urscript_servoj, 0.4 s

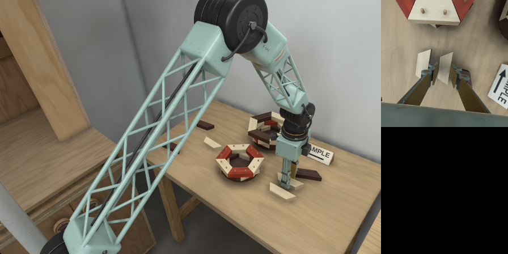R joints 9 46 102 0 32 -103, 804 -118 29, 0 0 -100, 100 7 0, 36. Torso joints 155. Base. Camera 44 -459 927, 52 62 -60, 70 -71 -13
servoj([0.1514, 0.7991, 1.7885, 0.0029, 0.5540, -1.7905])
rq_move(202)
set_torso([0.155])
set_base([0.000, 0.000, 0.0000])

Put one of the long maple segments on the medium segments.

servoj([0.1501, 0.7657, 1.7828, 0.0026, 0.5940, -1.7888])
rq_move(215)
set_base([0.000, 0.000, -0.0001])
